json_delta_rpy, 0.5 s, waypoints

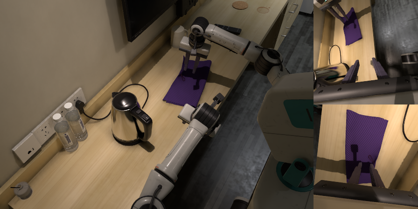R 618 -449 816, 16 -6 -99, 97 18 15, 31. L 426 -105 890, 34 -41 -85, -94 -8 -34, 51. Camera 151 481 1739, 39 -53 -75, -84 -54 -5

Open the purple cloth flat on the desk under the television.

{"right": {"position": {"x": 19.9, "y": -85.5, "z": -16.6}, "rotation": {"roll": -4.6, "pitch": -4.0, "yaw": 4.0}}}
